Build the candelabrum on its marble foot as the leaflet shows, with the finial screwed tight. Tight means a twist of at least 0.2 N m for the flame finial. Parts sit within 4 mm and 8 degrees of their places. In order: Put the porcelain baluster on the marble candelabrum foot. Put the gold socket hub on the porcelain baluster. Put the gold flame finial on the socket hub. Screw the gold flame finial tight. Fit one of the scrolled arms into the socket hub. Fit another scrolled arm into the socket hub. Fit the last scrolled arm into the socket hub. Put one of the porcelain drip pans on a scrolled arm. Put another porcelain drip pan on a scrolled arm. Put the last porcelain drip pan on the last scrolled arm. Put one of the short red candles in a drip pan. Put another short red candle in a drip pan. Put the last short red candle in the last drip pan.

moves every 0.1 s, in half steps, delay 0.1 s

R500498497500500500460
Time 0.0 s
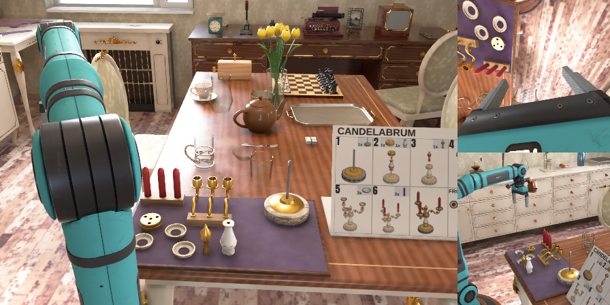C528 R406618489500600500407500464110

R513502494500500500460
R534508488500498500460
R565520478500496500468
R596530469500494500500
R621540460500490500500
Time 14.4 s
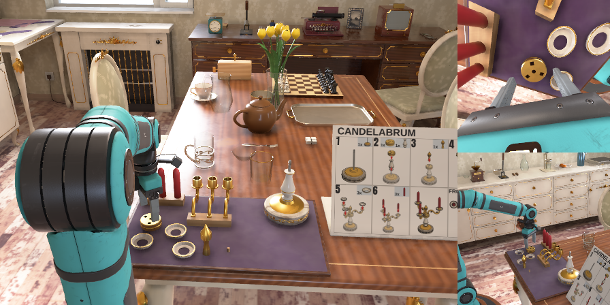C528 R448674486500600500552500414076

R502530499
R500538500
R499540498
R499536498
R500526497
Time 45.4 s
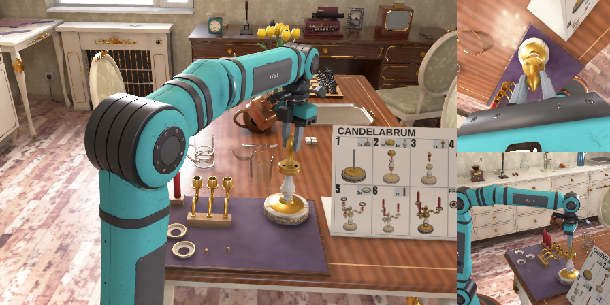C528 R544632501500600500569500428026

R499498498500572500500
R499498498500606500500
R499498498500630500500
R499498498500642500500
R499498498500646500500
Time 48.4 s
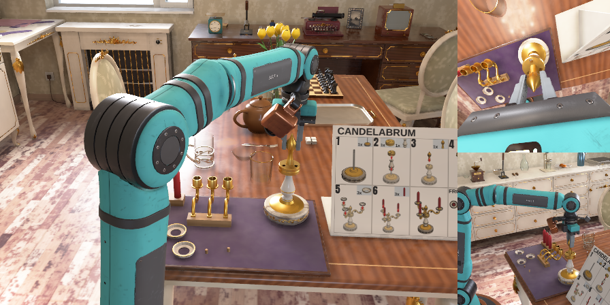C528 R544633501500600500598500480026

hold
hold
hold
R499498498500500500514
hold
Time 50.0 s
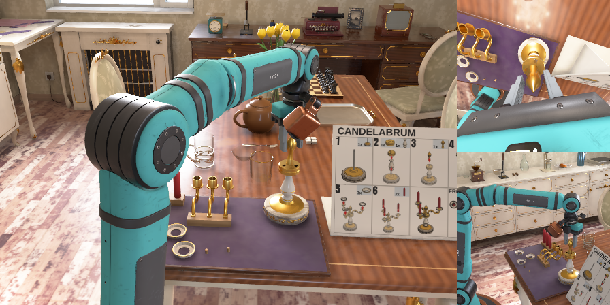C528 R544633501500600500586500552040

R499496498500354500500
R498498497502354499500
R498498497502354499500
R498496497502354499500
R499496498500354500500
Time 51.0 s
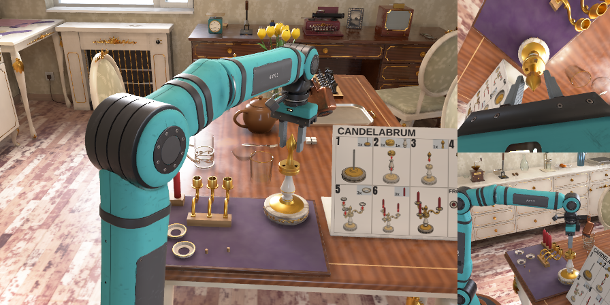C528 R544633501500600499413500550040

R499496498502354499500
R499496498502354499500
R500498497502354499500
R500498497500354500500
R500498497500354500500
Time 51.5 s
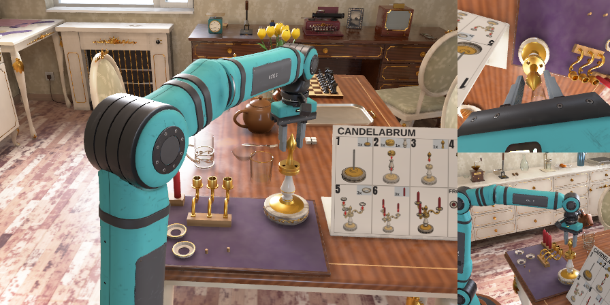C528 R544633501501600500413501451040

R498498497500352500500
R498498497500352500500
R498496497498354501500
R499496498498354501500
R499496498498362501500
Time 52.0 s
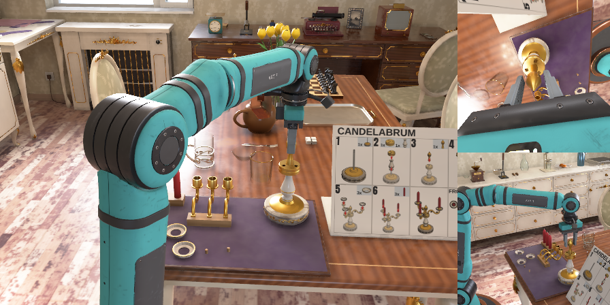C528 R544633501500600500498500400040

R499498498500380500500
R499498498500406500500
R499498498500436500500
R499496498500462500460
R499496496500482500500
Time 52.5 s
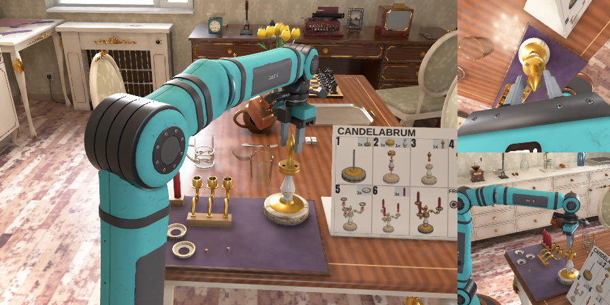C528 R544633502500600500565500424038

hold
R498496497500498500500
R498496497500510500500
R498496497500532500500
R498496497500564500500
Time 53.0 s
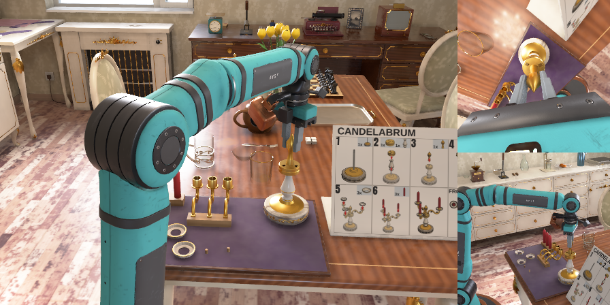C528 R544633501500600500567500426026

R498496497500600500500
R499496498500626500500
R499496498500640500500
R497496500500644500500
R497496500500646500500
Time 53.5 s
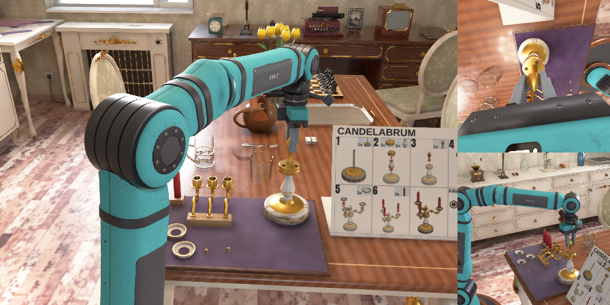C528 R544633501500600500499500400026

R497496500500646500500
R499498498500648500500
R499498498500648500500
R499498498500648500500
R499498498500646500500
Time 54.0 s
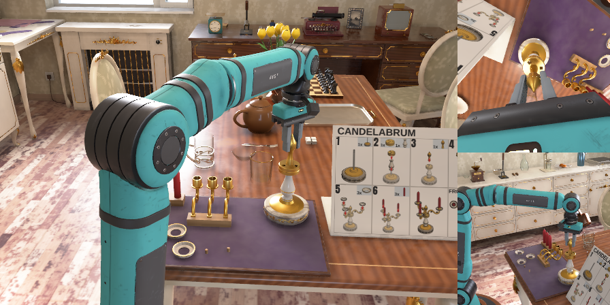C528 R544633501500600500413500450026

R499498498500646500500
R499498498500646500500
R500498500500648500500
R500498500500648500500
R500498500500648500500
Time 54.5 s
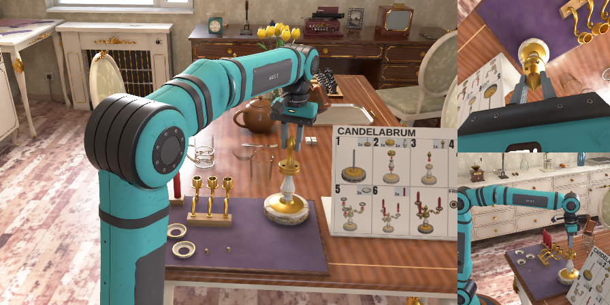C528 R544633501500600500413500549026

R499498498500646500500
R499498498500646500500
R499498498500646500500
R500498500500648500500
R499498498500648500500
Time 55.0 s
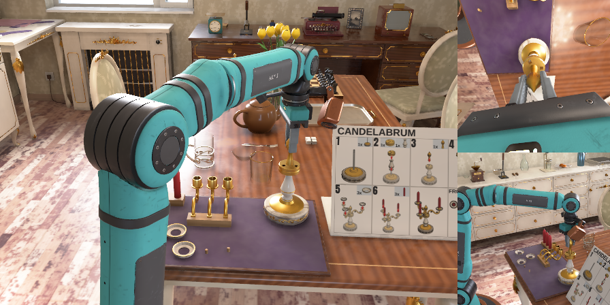C528 R543633501500600500497500600026

R499498498500646500500
R499498498500646500500
R499498498500646500500
R500498497500646500500
R500498497500646500500
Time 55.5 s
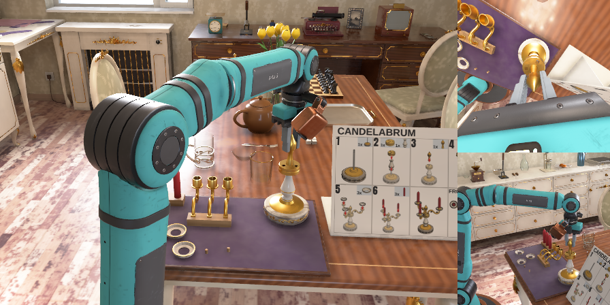C528 R543633501500600500585500553026

R500498497500636500500
R499498498500614500500
R499498498500584500500
R499498498500548500500
hold
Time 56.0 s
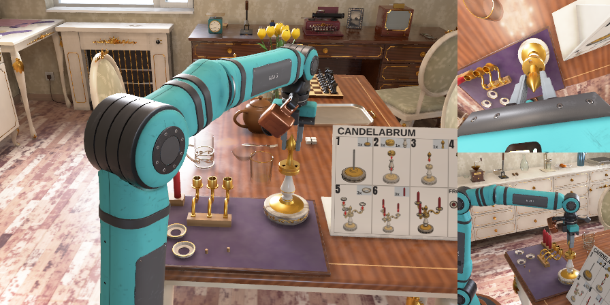C528 R544633501500600500597500474026

hold
hold
hold
R499498498500500500514
hold
hold
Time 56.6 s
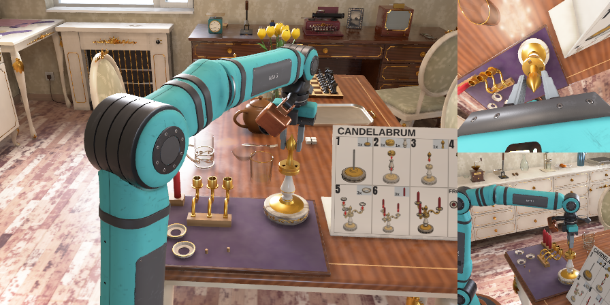C528 R544633502500600500595500469040

R499496496
R499496496500498500500
R499496496500476500500
R498496497500448500500
R498496497500412500500
R499496498500388500500
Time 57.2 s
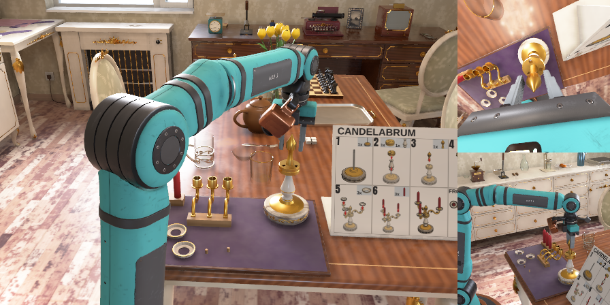C528 R543633501500600500599500485040

R499498498500372500500
R500498497500366500500
R498498497500362500500
R498496497500362500500
R498496497500362500500
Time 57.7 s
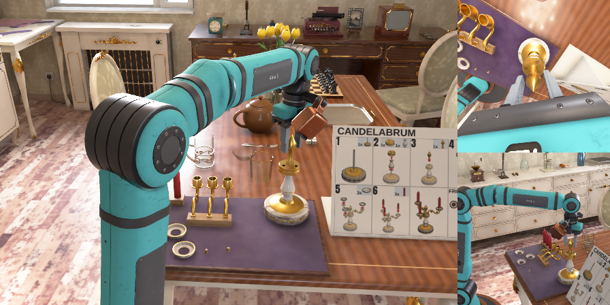C528 R543633501500600500573500569040

R499498498502362499500
R500498497502362499500
R500498497502362499500
R499496496500362500500
R498496497500362500500
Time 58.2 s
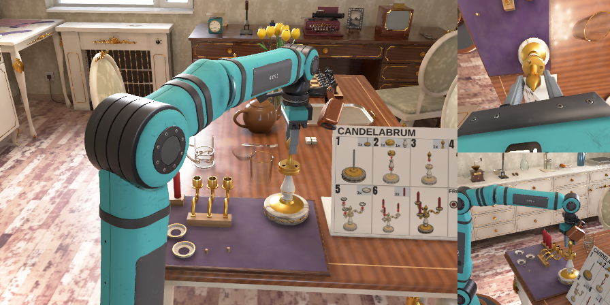C528 R544633501500600500484500599040

R499496498500362500500
R499498498502364499500
R499498498503378500500
R498498497501396502500
R498496497500424500500
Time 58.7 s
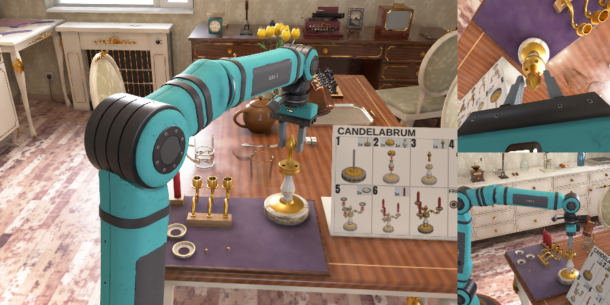C528 R544633501500600500411500545040

R499496498500450500460
R499496498500472500500
hold
hold
R499498498500502500500
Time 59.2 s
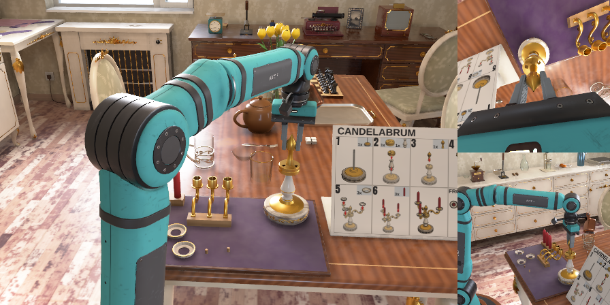C528 R544633501500600500401500517026

R499498498500522500500
R499498498500546500500
R498498497500582500500
R498498497500612500500
R498498497500634500500
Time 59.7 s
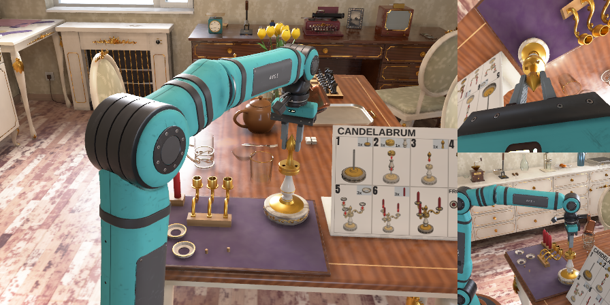C528 R544633501500600500410500544025

R498498497500644500500
R499498498500646500500
R499498498500646500500
R499498498500636500500
R499500498500624500500
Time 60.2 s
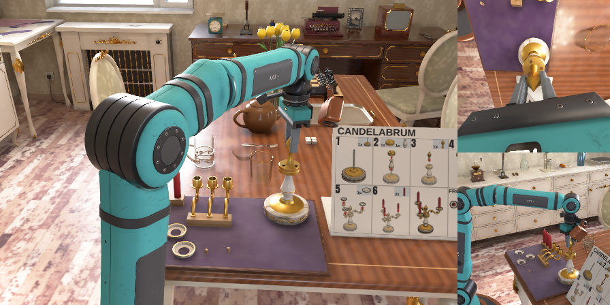C528 R544633501500600500488500599025

R499502498500608500500
R499502498500596500500
R497502500500582500500
R497502500500572500500
R497502500500562500500
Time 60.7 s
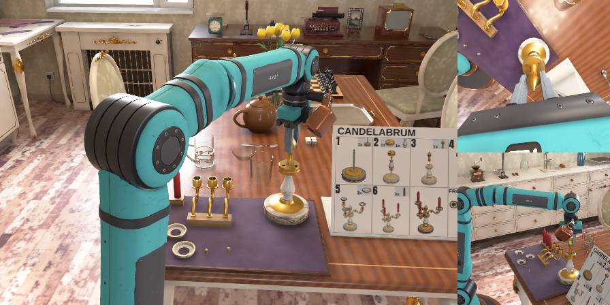C528 R544633501500600500556500583025

R499502498500556500500
R499502498500552500500
R499502498500546500500
R499502498500534500500
hold
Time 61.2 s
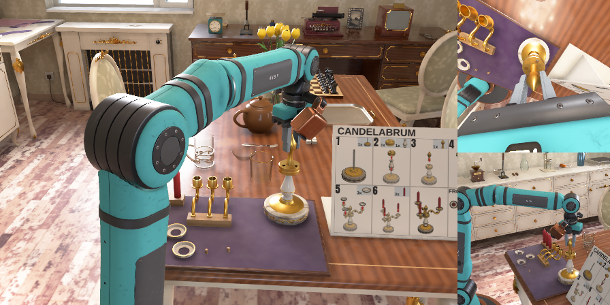C528 R544633501500600500582500558025

hold
hold
hold
R499498498500500500500
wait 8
R499496498500500500518
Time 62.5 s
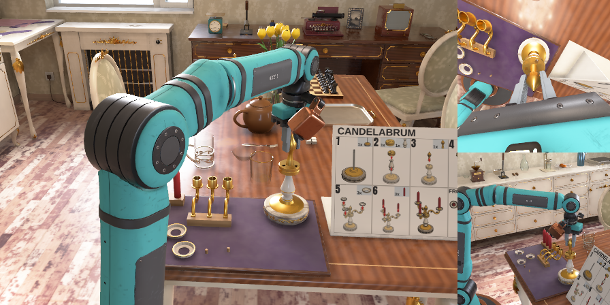C528 R544633501500600500584500554025

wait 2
R499498496
R499496496
R499492498500502500500
R499482498500504500500
R499468498
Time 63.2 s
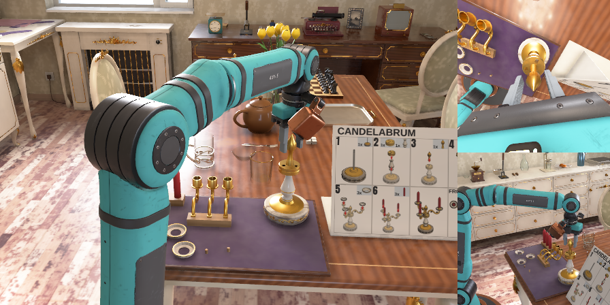C528 R544633501500600500584500554043

R499448498
R499428498
R495414496500502500500
R487406495500506500500
R470422489500510500500
